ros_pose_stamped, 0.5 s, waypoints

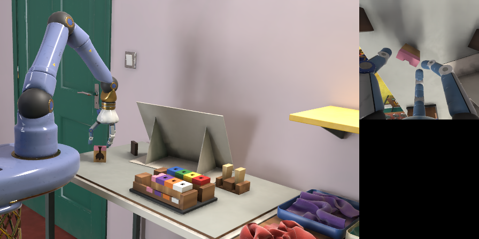R 453 116 97, -1 1 -100, 74 -67 -2, 49, tips 0 -71 147, 12 7 147, -11 7 146. Base. Camera -636 -1270 574, 73 65 -20, 67 -74 6
pose: {position: {x: 0.4528, y: 0.1159, z: 0.0973}, orientation: {x: -0.915, y: -0.403, z: 0.003, w: 0.008}}
gripper: {position: 0.0490}
thumb: {thumb_x: 0.0000, thumb_y: -0.0705, thumb_z: 0.1465}
index: {index_x: 0.0116, index_y: 0.0071, index_z: 0.1470}
middle: {middle_x: -0.0113, middle_y: 0.0072, middle_z: 0.1462}
base: {forward: 0.0000, left: 0.0000, turn_left: 0.000}

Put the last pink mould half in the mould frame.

pose: {position: {x: 0.4513, y: 0.1177, z: 0.0780}, orientation: {x: -0.915, y: -0.404, z: 0.003, w: 0.008}}
gripper: {position: 0.0493}
index: {index_x: 0.0111, index_y: 0.0072, index_z: 0.1470}
middle: {middle_x: -0.0114, middle_y: 0.0072, middle_z: 0.1462}
base: {forward: 0.0000, left: 0.0002, turn_left: 0.000}
